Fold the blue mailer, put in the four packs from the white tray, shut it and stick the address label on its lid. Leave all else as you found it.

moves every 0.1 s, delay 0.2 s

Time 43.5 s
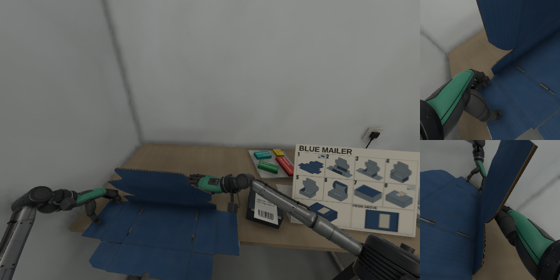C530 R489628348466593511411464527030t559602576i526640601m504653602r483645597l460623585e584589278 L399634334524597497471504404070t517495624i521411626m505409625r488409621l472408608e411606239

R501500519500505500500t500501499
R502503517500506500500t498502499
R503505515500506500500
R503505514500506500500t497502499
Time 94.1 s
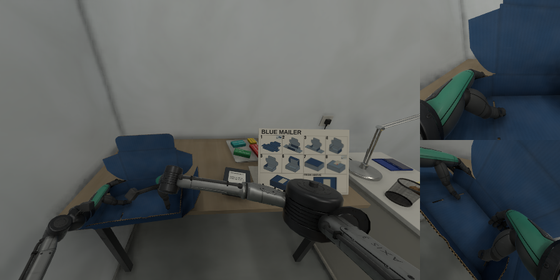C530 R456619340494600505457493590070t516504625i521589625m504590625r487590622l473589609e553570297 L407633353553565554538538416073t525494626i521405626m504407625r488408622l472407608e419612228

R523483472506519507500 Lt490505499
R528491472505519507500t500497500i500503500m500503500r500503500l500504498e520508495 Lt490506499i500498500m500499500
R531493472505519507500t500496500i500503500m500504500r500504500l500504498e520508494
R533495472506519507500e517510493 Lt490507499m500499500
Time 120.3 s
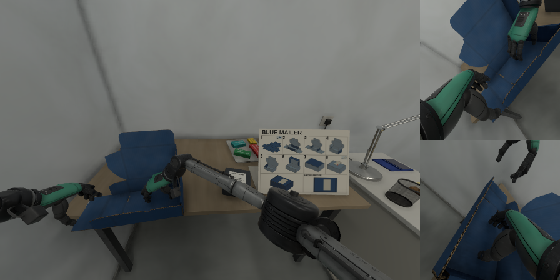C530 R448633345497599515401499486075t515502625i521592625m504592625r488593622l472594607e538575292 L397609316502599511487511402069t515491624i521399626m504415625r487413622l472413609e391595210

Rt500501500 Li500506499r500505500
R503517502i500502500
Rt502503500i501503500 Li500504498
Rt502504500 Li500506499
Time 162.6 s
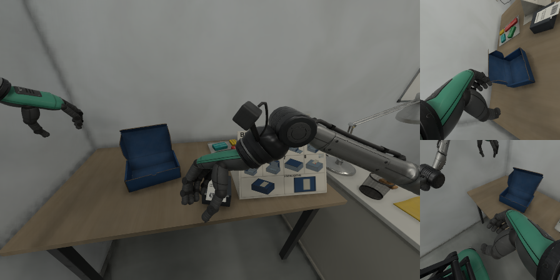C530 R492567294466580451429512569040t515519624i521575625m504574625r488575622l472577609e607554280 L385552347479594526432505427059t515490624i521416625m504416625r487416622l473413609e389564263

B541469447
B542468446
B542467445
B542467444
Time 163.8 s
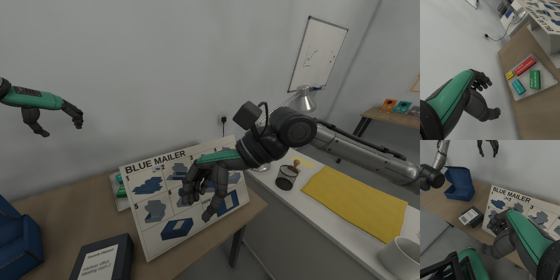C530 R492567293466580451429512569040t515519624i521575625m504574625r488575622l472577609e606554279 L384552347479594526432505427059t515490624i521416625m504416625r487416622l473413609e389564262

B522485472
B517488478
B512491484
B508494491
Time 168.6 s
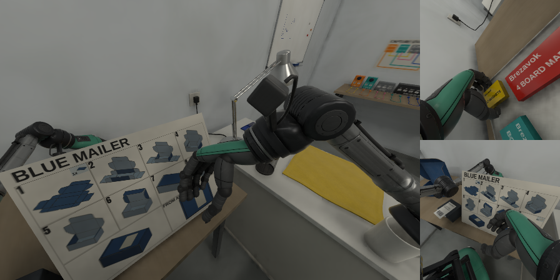C535 R493562283466580451429512569040t515519624i521575625m504574625r488575622l472577609e599565276 L377612364480596518434500425058t515489624i521417625m504416625r487417622l474417611e399572262

Lt502467493i500517498m500508499r500505500l499504498
Lt503465488i499520496m500512497r500507500l499505499
Lt503466488i499524495m500513498r500505499l500504500
L500499500r500506499l500505500
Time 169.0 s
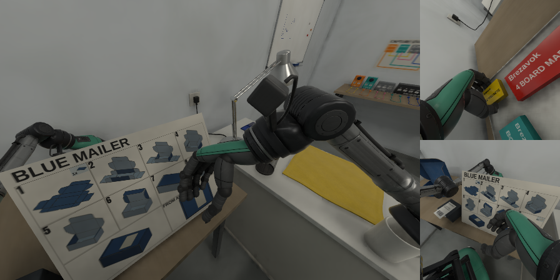C535 R493562283466580451429512569040t515519624i521575625m504574625r488575622l472577609e599565276 L377612364480596518434500425041t515477624i521421625m504420625r487421622l473420609e398572262

L500494500i500525495
L501487500t503468488i500523495
L501474499t502471490i500519496m501510497
L497465497499499500500t501475493i499517497m500509498r500501500
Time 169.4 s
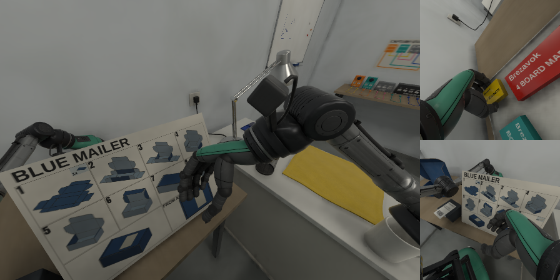C535 R493562283466580451429512569040t515519624i521575625m504574625r488575622l472577609e599565276 L377611364480596518434500425040t516477624i521422625m504422625r487424621l473426609e398572262

L484465487497499502500t501479494i499515497m500508498
L471474475493500503500t501481495i499514498
L463486464492499504500t501483495i500513498m500507498r501500501
L464495459492498504500t500484496
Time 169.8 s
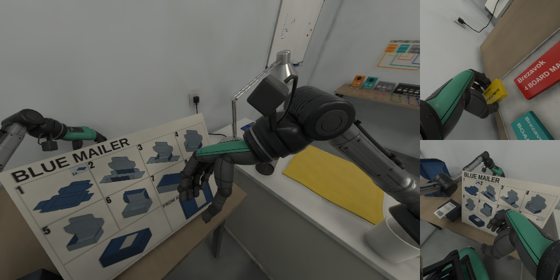C535 R493562283466580451429512569040t515519624i521575625m504574625r488575622l472577609e599565276 L373599361478596515434497425041t516477624i521422625m504422626r487425621l473426609e394567260

L469502453494496504500t500483496
L474503450496495503500t501478494i499515497m500508498r500501500
L480504447498494502500t502476493i499516497r500504499
L485504447499494501500t502474493i499517497m501509498l500502500
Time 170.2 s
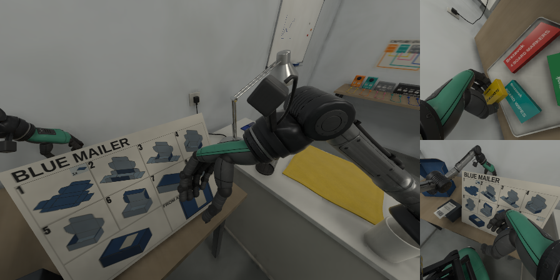C535 R493562283466580451429513569040t515519624i521575625m504574625r488575622l472577609e599565276 L360597343473596505438487423041t515478624i521423625m504422625r488425622l473426609e386570248

L490503450500494501500
L494503454500495500500
L497502458501495500500
L499501460502496500500t502476493i500516497m500508498
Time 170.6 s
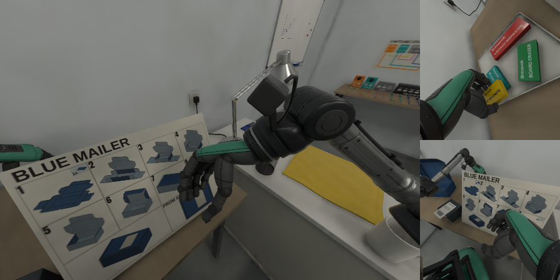C535 R493562283466580451429512569040t515519624i521575625m504574625r488575622l472577609e599565276 L354598323470595503444485418041t515478624i521423625m504422625r488427621l473427609e379573226

L501500459502496501500
L502500455502495501500t502477494i500515497
L504498450503495501500
L507495445503495500500
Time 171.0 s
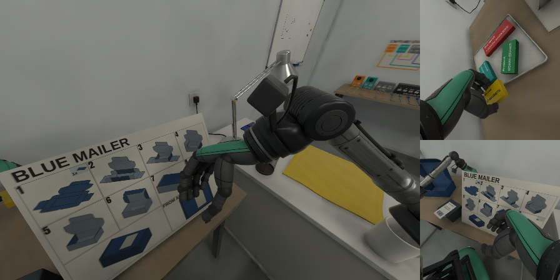C535 R493562283466580451429512569040t515519624i521575625m504574625r488575622l472577609e599565276 L354599307469595504449487415041t515478624i521423625m504422625r488427621l473428609e380578209

L509492442503496501500t502478495m500507499
L510491441504497501500
L511489442504498501500
L510487443504499500500t502479495i499514498
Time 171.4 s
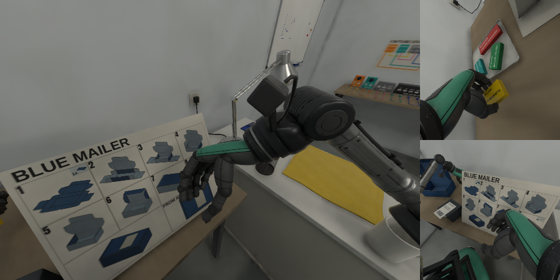C535 R493562283466580451429513569040t515519624i521575625m504574625r488575622l472577609e599565276 L357596285467594508454491412041t515479624i521423625m504423625r488427621l473428609e392589193

L504486443503500500500i499513498
L496486443503501499500t502480495m500506499r500501500
L484488446502502498500e512496478
L472490451501503496500e499484477
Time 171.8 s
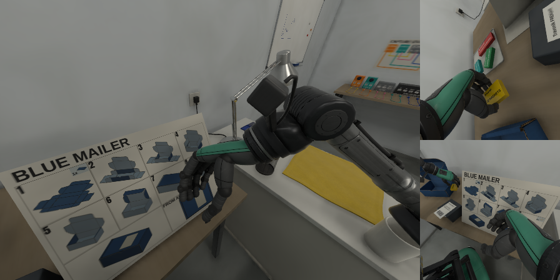C535 R493562283466580451429512569040t515519624i521575625m504574625r488575622l472577609e599565276 L360591263465593513455496411041t515479624i521423625m504423625r488427621l473428609e404594182

L459495459499505495500e485471477
L451500467498506494500t501480495e476469488
L447507476497506494500
L449511483497505495500
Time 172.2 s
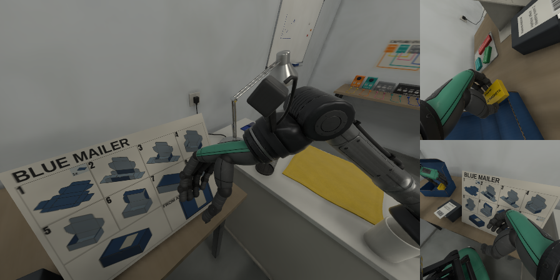C535 R493562283466580451429512569040t515519624i521575625m504574625r488575622l472577609e599565276 L348588245471594516449500414041t515479624i521423625m504423625r488427621l473428609e400586175

L467510490498503497500
L487505496
L499501499
hold
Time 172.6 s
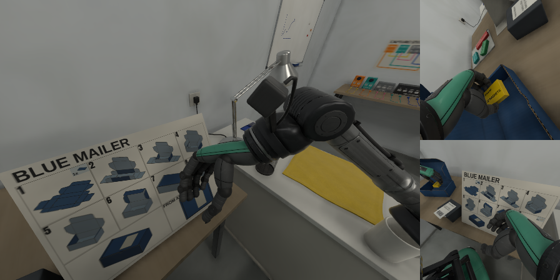C535 R493562283466580451429513569040t515519624i521575625m504574625r488575622l472577609e599565276 L332591238479596516444501417041t515479624i521423625m504423625r488427621l473428609e393580178

hold
L498518501
L496535502
L496544502
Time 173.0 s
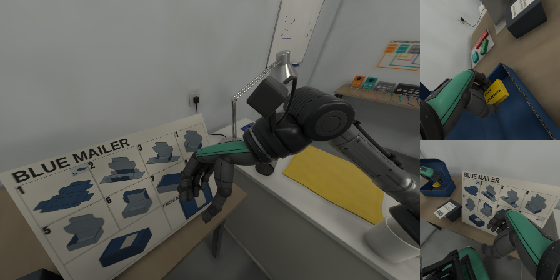C535 R493562283466580451429512569040t515519624i521575625m504574625r488575622l472577609e599565276 L332592239478596515444500417041t515479624i521423625m504423625r488427621l473428609e393580178

L497540503
L498531501
L499521501t501485497i500510499m501505499
L500511500t500495500i500503500m500502500
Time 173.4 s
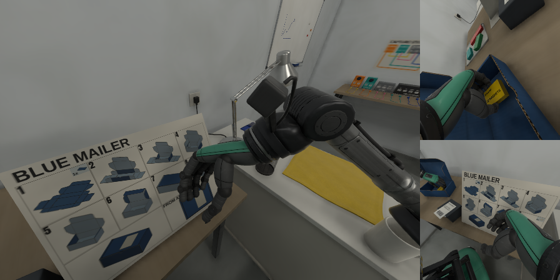C535 R493562283466580451429512569040t515519624i521575625m504574625r488575622l472577609e599565276 L330608240478596515444500417041t515479624i521423625m504423625r488427621l473428609e396584178

Lt500501500i500499500m500499500r500499500l500499500
Lt500501500m500498500r500498500l500498500
Lt500501500i500498500m500498500r500497500l500497500
Lt500502500i500498500m500497500r500496500l500497500
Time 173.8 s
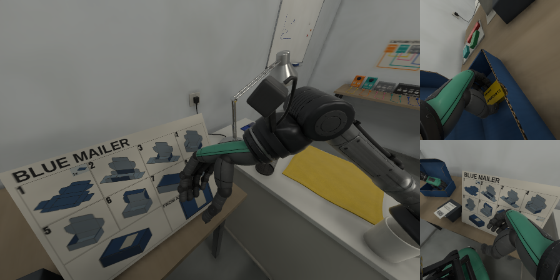C535 R493562283466580451429512569040t515519624i521575625m504574625r488575622l472577609e599565276 L330612240478596516444501417044t515481625i521422626m504422626r488427621l473427609e396585178

Lt500507500i500494500m500495500r500491501l500493500
Lt500509500i500493500m500495500r500489501l500489500
Lt500507500i500496500m500498500r500491500
Li500500499r500496500
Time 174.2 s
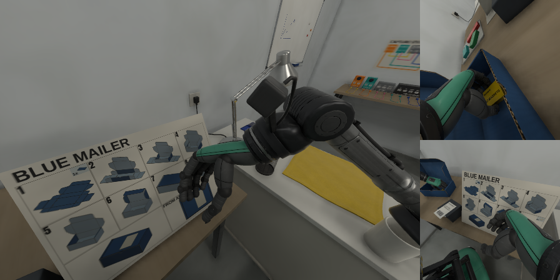C535 R493562283466580451429512569040t515519624i521575625m504574625r488575622l472577609e599565276 L330612240478596515444501417055t515486625i521416626m504417626r488419622l473419609e397585178

L500498500i500502500r500499500
L500491499r500501500
L501483499
L502473499
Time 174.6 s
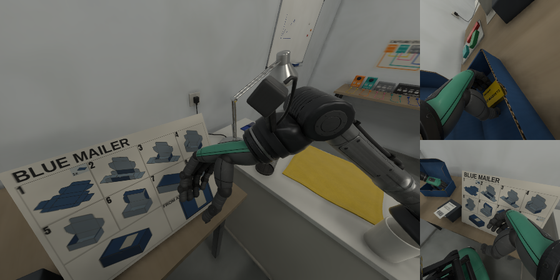C535 R493562283466580451429512569040t515519624i521575625m504574625r488575622l472577609e599565276 L330611240478596515444500417058t515490625i521417625m504417626r488415622l473414609e397585178

L503466498
L503461498
L505461500500499500500t500502500i500498500m500498500r500498500l500498500
L519469509500493500500e503499494
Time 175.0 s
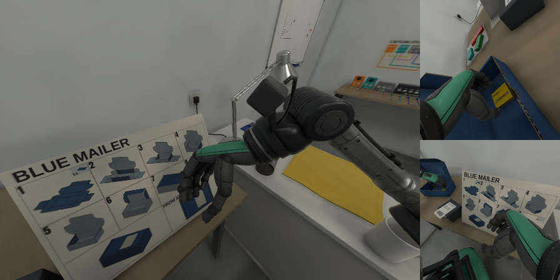C535 R493562283466580451429512569040t515519624i521575625m504574625r488575622l472577609e599565276 L331599239478596516444500417058t515490625i521417626m504417626r488416621l473414609e394582178

L535480519501487501500t500503500i500497500m500497500r500497500l500497500
L546490527502483501500i500497500m500497500
L547495532503482501500t500503500i500497500m500497500r500497500l500498500
L543498536503481501500t500503500i500497500m500497500r500497500
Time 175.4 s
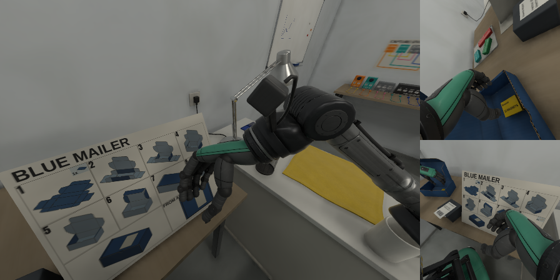C535 R493562283466580451429512569040t515519624i521575625m504574625r488575622l472577609e599565276 L342589245474596513457500409064t515493625i521414626m504414626r488413621l473411609e399585175

L537499539502481500500t500503500i500497500m500497500r500497500l500498499
L529500543502482500500t500503500i500497500m500497500r500497500l500497499
L520502547501483499500t500504500i500497500m500497500r500497500
L510504551501483499500i500497500m500497500r500497500l499495498
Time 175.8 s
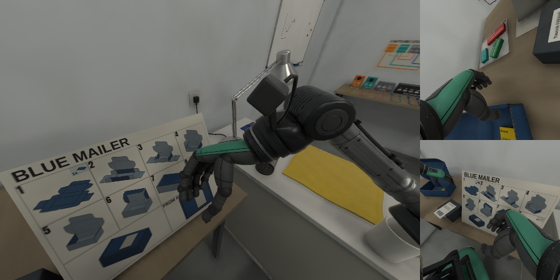C535 R493562283466580451429512569040t515519624i521575625m504574625r488575622l472577609e599565276 L357589260470595508482502402071t515496625i521410626m504410626r488410622l473410609e403589176

L502505554501483498500t500504500i500497500m500497500r500497500
L496507555501483498500i500497500m500497500r500497500l500497499
L492507555501483497500t500504500i500496500m500496500r500496500l500495498
L489508553501482497500
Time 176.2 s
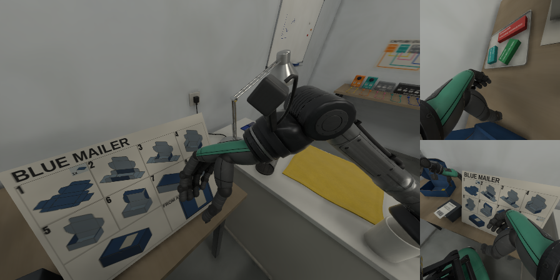C535 R493562283466580451429512569040t515519624i521575625m504574625r488575622l472577609e599565276 L360591281472596501506503400079t515500625i521407626m504407626r488406622l473407608e392585186

L489508551501482497500t500503500i500497500m500496500r500496500l499496498
L491508547501481498500t500503500i500498500
L494507543501481499500t500503500i500497500m500497500r500497500l499497499
L497505536501482499500
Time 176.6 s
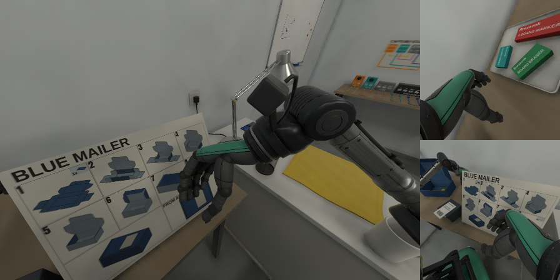C535 R493562283466580451429512569040t515519624i521575625m504574625r488575622l472577609e599565276 L356594301476597495530502405087t515504625i521402626m504402626r487402622l473403606e380576201

L499503530501484499500
L500500525501486500500
L500500522501488500500
L501500522500488500500
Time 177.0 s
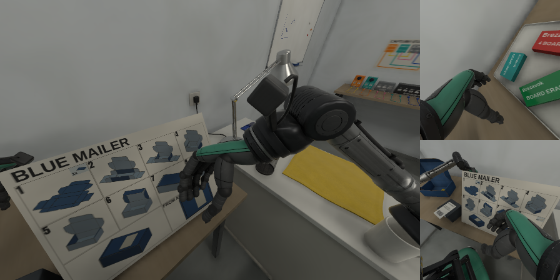C535 R493562283466580451429512569040t515519624i521575625m504574625r488575622l472577609e599565276 L356596314479597490551503414091t515506625i521400626m504401626r487400622l472400605e375566214

L504500525500487500500
L508498531499485500500
L511497535498483500500
L513498539497482501500
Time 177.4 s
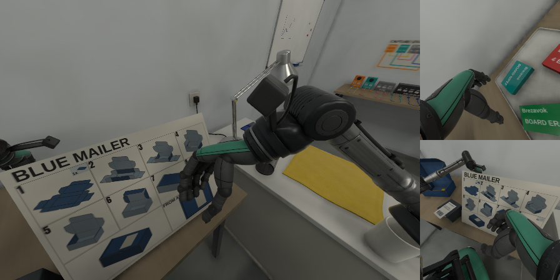C535 R493562283466580451429512569040t515519624i521575625m504574625r488575622l472577609e599565276 L358596324481597486566502425091t515506625i521400626m504401626r487400622l472400605e379570230

L513500539497483502500
L509501526498489501500
L504500510
hold
